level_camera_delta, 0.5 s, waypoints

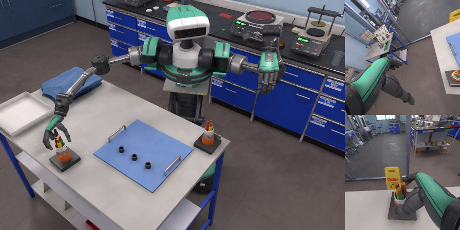R -544 989 972, 36 78 -51, -82 1 -57, 74, tips 15 2 125, 24 91 126, 7 91 126, -10 42 58, -22 41 52. L 378 687 1035, 0 100 0, 19 0 98, 96, tips 15 12 123, 21 -106 124, 4 -106 125, -13 -107 122, -28 -104 102. Base. Camera 1932, 0 64 77, 100 0 0

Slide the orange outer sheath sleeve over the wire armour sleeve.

R532410548500500500516t500492500i500508500m500508500r500498506l501498507 L500500500
